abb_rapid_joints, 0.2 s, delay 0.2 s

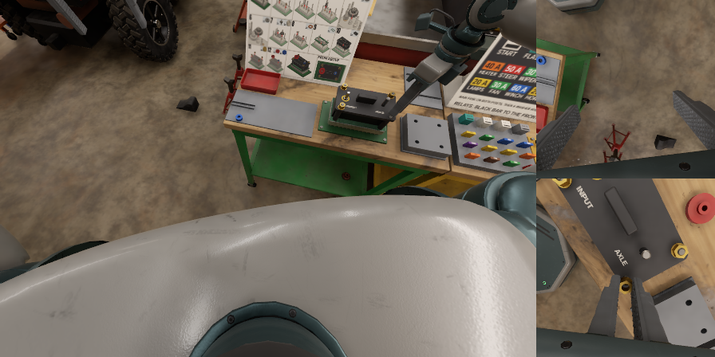R joints 80 84 -77 126 91 -94 -165, 422 -460 128, 0 0 -100, 45 -89 0, 16. L joints 107 39 -90 85 -77 102 -133, 657 267 294, 0 0 -100, 0 100 0, 128. Torso joints 682. Head -10 69. Camera 110 -11 555, 35 -6 -93, -17 -98 0
T_ROB_R: MoveAbsJ [80.2,83.7,-76.5,126.2,91.4,-93.7,-164.6], vmax, fine, tool0;
T_ROB_R: g_MoveTo 16.3;
T_ROB_L: MoveAbsJ [107.4,39.3,-89.8,84.9,-77.5,102.2,-133.0], vmax, fine, tool0;
T_ROB_L: g_MoveTo 128.0;
Set_torso [682.4];
Set_head [-10.1,68.8];

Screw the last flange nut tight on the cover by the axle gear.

T_ROB_R: MoveAbsJ [79.9,83.5,-76.6,126.1,91.1,-93.4,-164.5], vmax, fine, tool0;
T_ROB_R: g_MoveTo 0.4;
